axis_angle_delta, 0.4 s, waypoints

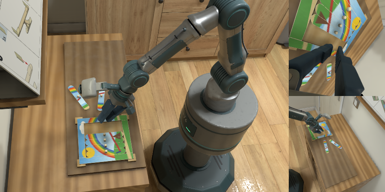R 608 38 76, 50 4 -87, 86 8 50, 14. Camera 800 729 1143, -29 -55 -78, -94 34 10

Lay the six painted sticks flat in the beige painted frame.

position: -1.2 -5.5 0.2; rotation: -0.03 0.14 0.99 27.8
